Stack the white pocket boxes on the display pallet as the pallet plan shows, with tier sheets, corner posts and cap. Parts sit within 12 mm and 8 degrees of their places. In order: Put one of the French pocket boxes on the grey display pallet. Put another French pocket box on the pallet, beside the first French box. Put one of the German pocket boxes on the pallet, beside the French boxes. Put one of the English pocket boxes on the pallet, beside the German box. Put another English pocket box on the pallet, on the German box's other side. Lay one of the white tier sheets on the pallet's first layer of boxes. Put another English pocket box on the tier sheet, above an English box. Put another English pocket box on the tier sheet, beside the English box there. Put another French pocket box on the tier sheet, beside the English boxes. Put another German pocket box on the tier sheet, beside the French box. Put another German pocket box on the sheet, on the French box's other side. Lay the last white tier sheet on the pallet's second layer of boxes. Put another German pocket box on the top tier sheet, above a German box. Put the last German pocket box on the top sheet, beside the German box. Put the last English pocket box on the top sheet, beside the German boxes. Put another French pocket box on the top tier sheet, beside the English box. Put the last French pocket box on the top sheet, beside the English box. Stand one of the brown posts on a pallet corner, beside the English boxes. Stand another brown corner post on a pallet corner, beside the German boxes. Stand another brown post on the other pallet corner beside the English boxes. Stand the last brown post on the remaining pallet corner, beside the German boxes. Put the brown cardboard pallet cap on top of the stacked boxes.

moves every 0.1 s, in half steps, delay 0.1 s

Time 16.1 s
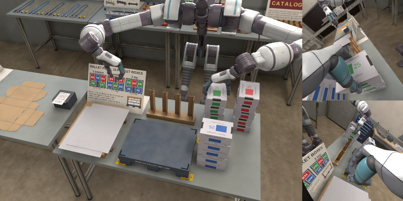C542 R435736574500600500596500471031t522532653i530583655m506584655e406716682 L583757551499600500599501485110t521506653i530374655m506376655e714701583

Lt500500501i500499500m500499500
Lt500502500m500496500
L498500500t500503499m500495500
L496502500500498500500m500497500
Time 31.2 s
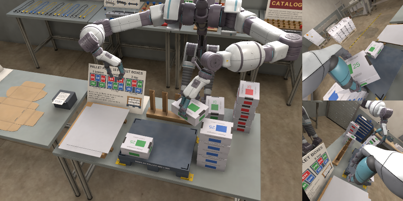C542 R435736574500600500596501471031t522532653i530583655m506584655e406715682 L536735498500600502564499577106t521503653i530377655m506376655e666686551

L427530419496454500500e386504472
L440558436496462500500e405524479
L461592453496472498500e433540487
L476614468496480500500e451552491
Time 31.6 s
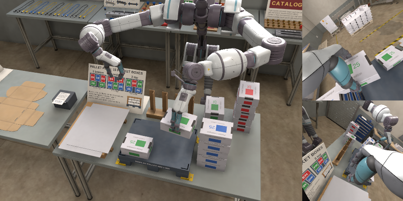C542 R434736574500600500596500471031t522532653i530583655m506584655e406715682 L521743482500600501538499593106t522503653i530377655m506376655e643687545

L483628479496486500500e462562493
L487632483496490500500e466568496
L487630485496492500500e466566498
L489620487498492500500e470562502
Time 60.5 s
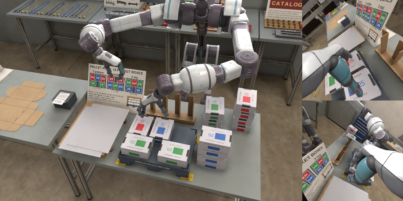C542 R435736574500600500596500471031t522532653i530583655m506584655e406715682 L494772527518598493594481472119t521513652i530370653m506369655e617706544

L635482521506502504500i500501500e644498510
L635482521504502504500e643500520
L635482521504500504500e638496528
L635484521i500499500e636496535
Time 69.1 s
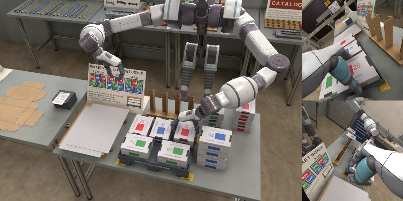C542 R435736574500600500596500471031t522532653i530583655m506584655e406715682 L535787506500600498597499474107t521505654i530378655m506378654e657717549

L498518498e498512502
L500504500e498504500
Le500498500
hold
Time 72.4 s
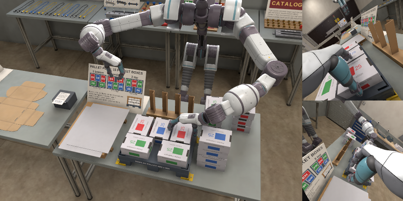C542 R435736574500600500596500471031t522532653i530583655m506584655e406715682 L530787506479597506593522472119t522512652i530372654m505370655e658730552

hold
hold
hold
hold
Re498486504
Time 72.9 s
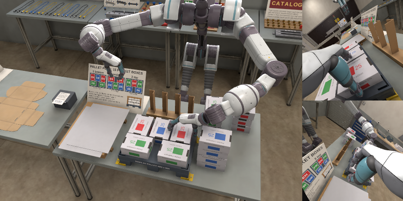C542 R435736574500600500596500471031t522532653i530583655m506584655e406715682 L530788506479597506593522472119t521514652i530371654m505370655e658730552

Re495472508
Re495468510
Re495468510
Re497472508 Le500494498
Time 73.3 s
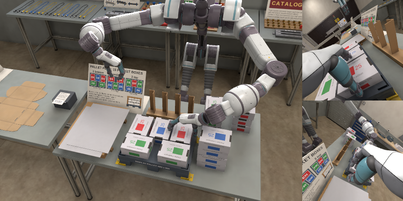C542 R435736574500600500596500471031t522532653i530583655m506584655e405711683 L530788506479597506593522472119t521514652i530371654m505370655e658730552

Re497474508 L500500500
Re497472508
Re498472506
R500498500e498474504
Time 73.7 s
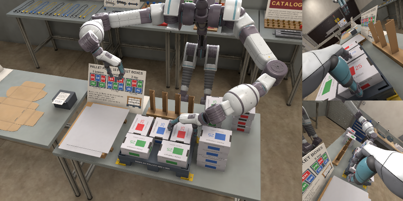C542 R435736574500600500596500471031t522532653i530583655m506584655e404705684 L530787506479597506593522472119t521514652i530371654m505370655e658729552

Re500480504
Re500480506
Re499478508
Re500478506
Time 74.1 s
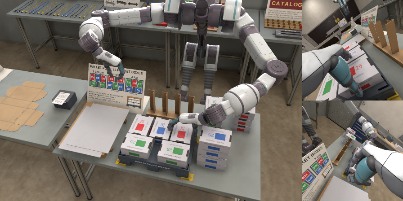C542 R435736574500600500596500471031t522532653i530583655m506584655e404701685 L530787506479597506593522472119t521514652i530371654m505370655e658728552

Re500476506
hold
hold
hold
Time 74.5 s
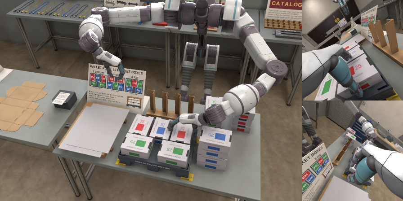C542 R435736574500600500596500471031t522532653i530583655m506584655e404696686 L531788506479597507593522472119t521514652i530371654m505370655e658729552

hold
hold
R504518498501500510500 L500480500
R512540495505500518500 L500454500
R525570492510498531500 L502418500
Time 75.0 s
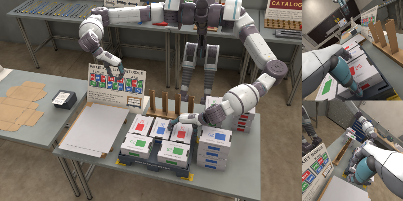C542 R435737574498600501596502471031t522532653i530583655m506584655e404697686 L530787506479597507593522472119t521514652i530371654m505370655e658728552

R531592490513498541500e503504460 L508400505e519450491
R535608488513500547500e506504448 L521390511e534442496
R537612489513500549500e508510436 L541398523500500496500e548444505
R539614489515498551500e513516423 L568416535498500494500e569450517
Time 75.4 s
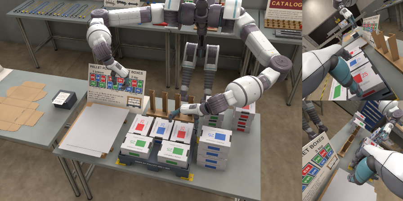C542 R439755572472596509592529472031t522532653i530583655m506584655e405698678 L532768507479598506593522472119t521514652i530371654m505370655e662719551

R539618489515498551500e518520411 L589438544499500492500e586458530
R537618489515500551500e525526403 L605458551499502492500e599466541
R537618489513498551500e531532396 L608460556499502492500e597468547
R533620490511498545500e537540398 L608466558501500490500e597472553
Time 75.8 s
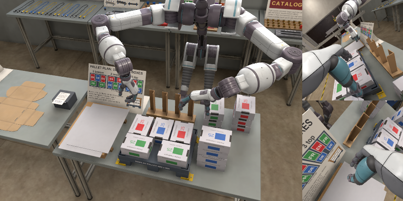C542 R444775570445581517578558477031t522532653i530583655m506584655e408702660 L546755514483598504594517472119t521514652i530371654m505370655e679710557

R527614492509498537500e538544410 L608462558501500490500e592472556
R516594497506500524500e530538436 L608464558499502490500e590472562
R510568499503498514500 L610466558499502490500e586476566
R504534500 L610462558499500490500e581476570
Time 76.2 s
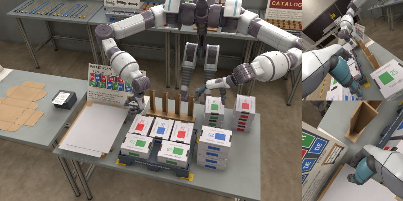C542 R449800569422559523556581483031t522532653i530583655m506584655e415710642 L572747527490599502595510471119t521514652i530371654m505370655e698704568

R502514500500500502500 L610464558501500490500e581478576
R500504502500500500500 L604466555501500490500
L593468549501502492500
L572480537501502492500
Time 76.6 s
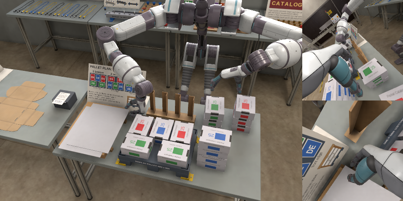C542 R449804568421556523554583484031t522532653i530583655m506584655e417712640 L594739539496600500596504472119t521514652i530371654m505370655e715699584

L549486523
L523492512
L508498503502500498500
hold
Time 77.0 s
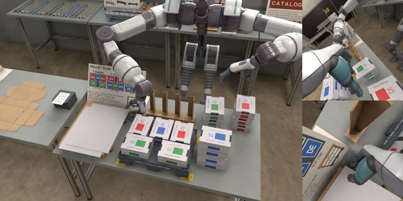C542 R449804569421556523554583484031t522532653i530583655m506584655e417712640 L605736545499600499596501471119t521514652i530371654m506370655e722698593

hold
R502516500
R500530500
R490532501500500498500
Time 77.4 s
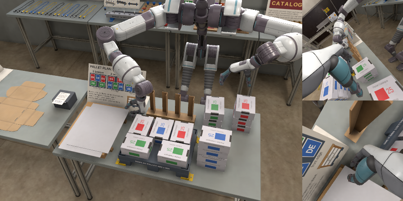C542 R449804569421556523554583484031t522532653i530583655m506584655e417712640 L605736545500600500596500471119t521514652i530371654m506370655e722698592

R478522504
R471510508
R475504508
R486500505
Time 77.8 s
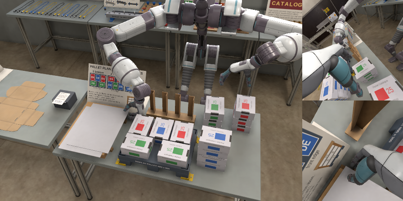C542 R446810569421557523555582484031t522532653i530583655m506584655e416714642 L605736545500600500596500471119t521514652i530371654m506370655e722698592

R494500502
hold
hold
Rt500502500i500497500m500498500
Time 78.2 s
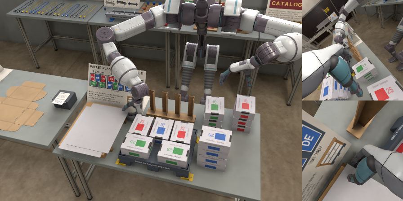C542 R444810570421557523555582484031t522532653i530583655m506584655e416714643 L605736545500600500596500471119t521514652i530371654m506370655e722698592

Rt500505500i500494500m500495500
Ri500494500m500495500
Rt500505500i500494500m500495500
Rt500504500i500494500m500495500
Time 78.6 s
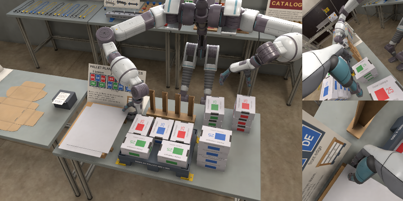C542 R444810570421557523555582484021t522537653i530578655m506579655e416714643 L605736545500600500596500471119t521514652i530371654m506370655e722698592

Rt499504500i500494500m500495500
Rt499504500i500493500m500495500
Rt500505500i500493500m500495500
Rt500505500i500493499m500495500
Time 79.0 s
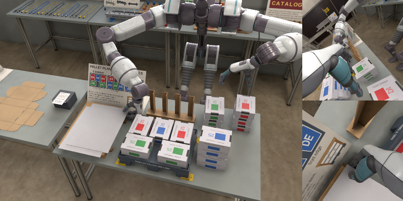C542 R444810570421557523555582484009t521542653i530570655m506573655e416714643 L605736545500600500596500471119t521514652i530371654m506370655e722698592

Rt500505500i500497499m500495500
Rt500500499m500494500
Rt501508498i500493498m500498499
Rt502520493i499485495m500496497
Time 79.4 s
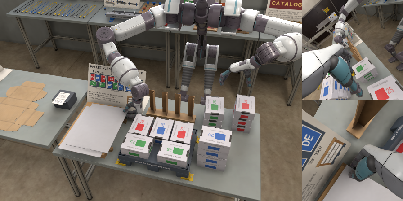C542 R444810570421557523555582484004t521543654i530567655m506567655e416714643 L605736545500600500596500471119t521514652i530371654m506370655e722698592

Rt504532487i499478490m501493494
R500496500t504534486i499477489m501491495
R500480500502500502500t505533486i501476489m501491495
R500456500502500506500
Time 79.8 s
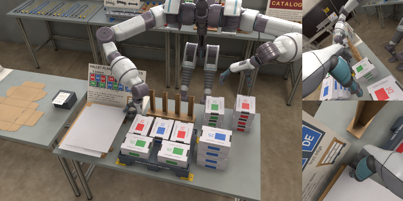C542 R444810570421556523554583484000t519546653i525565654m506567653e416714643 L605736545500600500596500471119t521514652i530371654m506370655e722698592

R498424500503500510500
R496398502505500514500e496452496
R496380502505502516500
R496374500505500518500
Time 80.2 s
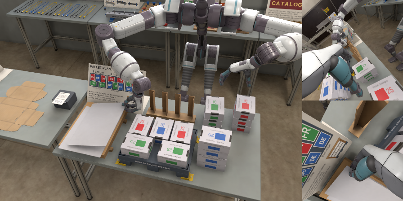C542 R443792570416549524547587486000t521546653i529563654m507565653e415708643 L605736545500600500596500471119t521514652i530371654m506370655e722698592

R498376500507498519500i499480491m500493497
R502380496507492519500e505448486
R511400491505480516500t505534485i499483492e507450484
R519422485503470512500
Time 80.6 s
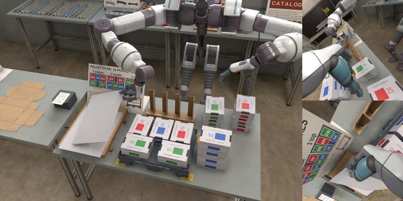C542 R443770570411539523538592490000t521545653i532560653m507566653e415698641 L605736545500600500596500471119t521514652i530371654m506370655e722698592

R525446482501460508500
R530460478502452506500
R532470478502446504500
R532472476500446502500e497480510
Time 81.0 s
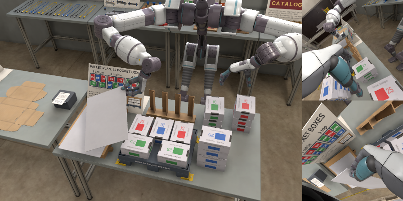C542 R448757565406533494533594502000t518546653i526561653m506566653e416692641 L605736545500600500596500471119t521514652i530371654m506370655e722698592

R530472476500446502500t509534485e495478516
R530472478500446502500e492478522
R528474478498446502500
R528476476498448500500
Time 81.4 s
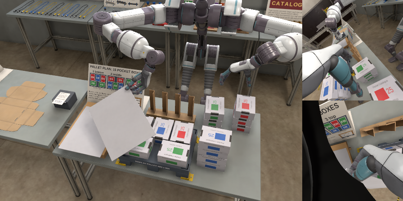C542 R454751559413532463529595513000t518546653i526561653m506566653e415688644 L605736545500600500596500471119t521514652i530371654m506370655e722698592

R526478476500448500500
R524478474498446502500
R526482474498446502500
R524482474498446500500
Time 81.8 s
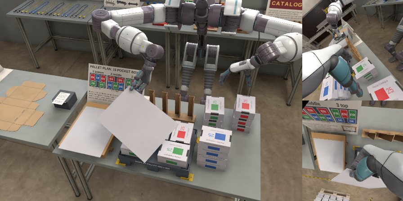C542 R461746552436531430521595524000t518546653i526561653m506566653e412687650 L605736545500600500596500471119t521514652i530371654m506370655e722698592

R524486474498448500500e483496547
R520490475498450500500
R515494481498460500500
R509498487500472500500
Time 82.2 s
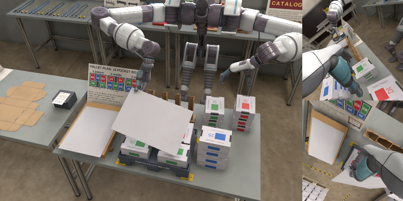C542 R467744546464531412511595529000t518546653i526561653m506566653e409686658 L605736545500600500596500471119t521514652i530371654m506370655e722698592

R505498492500484500500t510534485i503482492
hold
R500500498
hold
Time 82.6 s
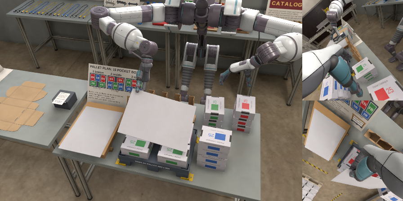C542 R468744544473531409508595530000t519546653i527561654m507566653e408687661 L605736545500600500596500471119t521514652i530371654m506370655e722698592

R500500500498500498500
hold
hold
R502518504502500500500
R502540506506500498500
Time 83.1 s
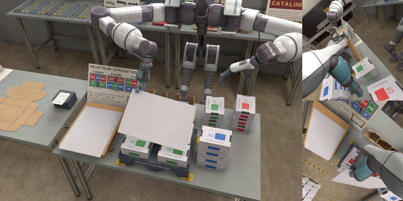C542 R468744544473531409509595530000t519546653i527561654m507566653e408687662 L605736545500600500596500471119t521514652i530371654m506370655e722698592

R503570510510498497500
R503590514512498495500t510535484i501483492m500492496e501522492
R503608518514498495500e501528490
R503612516516498495500i499484492e503532484
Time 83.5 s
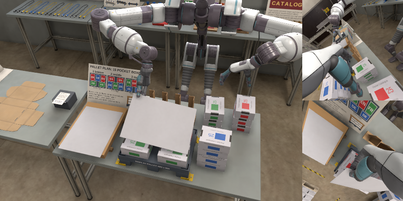C542 R469756546474537411510593536000t520546653i530561654m506566653e408691660 L605736545500600500596500471119t521514652i530371654m506370655e722698592

R501604510516498495500i495487493e505530480
R501594508514500495500e508526476 L500502500
R502572504512500497500t504533485i494483492
R500554502510500497500t505531486i498479491
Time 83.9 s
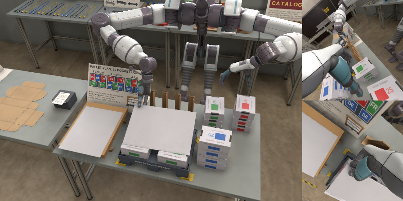C542 R469778549476547415513588545000t523548652i531565655m506566653e409697657 L605736545500600500596500471119t521514652i530371654m506370655e722698592

R500542502508500497500i499478490
R500536502506500498500
R502524502i501476489
R502510502504500498500
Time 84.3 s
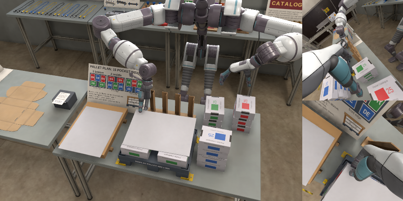C542 R469787549477551417514586549000t521549652i527566655m506568654e410700654 L605736545500600500596500471119t521514652i530371654m506370655e722698592

R500502500
hold
hold
hold
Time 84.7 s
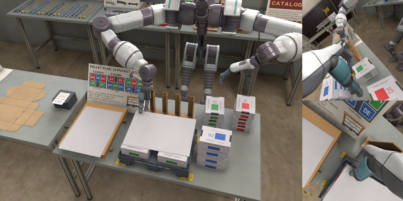C542 R469789549477552418515585550000t521549652i528567655m506568654e410701654 L605736545500600500596500471119t521514652i530371654m506370655e722698592

R502500504502502500500
R502500506502504500500
hold
hold
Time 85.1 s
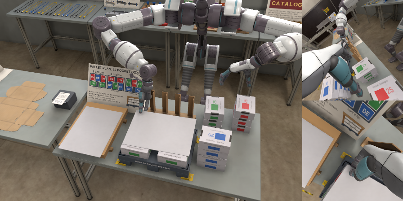C542 R470789550476551418515586549000t521549652i528566655m506568654e410701654 L605736545500600500596500471119t521514652i530371654m506370655e722698592

hold
Rt503516494i501487495m500495497
Rt499500500i500499500m500499500
Rt500499500i499500500m500501500
R500498500i499500500
Rt501500499i500500499m500501499
Ri500500499
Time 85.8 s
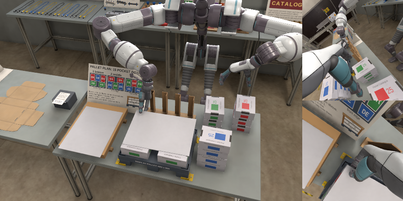C542 R470789550476552418515585550002t521546653i527569656m506569655e410701654 L605736545500600500596500471119t521514652i530371654m506370655e722698592

Rt501496500i500504499m500505500
Rt501490501i501512500m500509500
Rt500487501i502514499m500511500
R500498500502500500500t500488501i502512499m500511500
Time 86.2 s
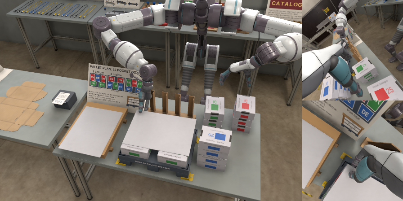C542 R470789550476553418515585550012t522542652i527574655m506575654e410700653 L605736545500600500596500471119t521514652i530371654m506370655e722698592

R502494502510500497500t500489501i501509500m500510501
R502490504519500493500t500490500i501508500m500510500
R502482504533500492500t500489500i500509500m500510500
R502476504543502489500t500489500i500510500m500510500e515466461
